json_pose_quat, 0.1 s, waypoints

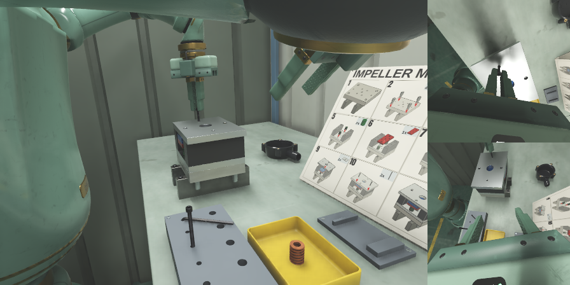R 510 -117 248, -23 67 -71, 95 32 0, 70. L 415 178 197, 0 0 -100, 77 -63 0, 9. Base. Camera 265 -479 287, 26 92 -27, 95 -29 -7
{"right": {"position": [0.510, -0.117, 0.248], "rotation": [0.312, -0.540, -0.750, -0.222], "gripper": 0.070}, "left": {"position": [0.415, 0.178, 0.197], "rotation": [0.001, 0.904, 0.428, -0.002], "gripper": 0.009}, "base": [0.000, 0.000, 0.000]}

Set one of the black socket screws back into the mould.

{"right": {"position": [0.509, -0.117, 0.248], "rotation": [0.312, -0.539, -0.750, -0.222]}, "left": {"position": [0.416, 0.179, 0.191], "gripper": 0.000}}
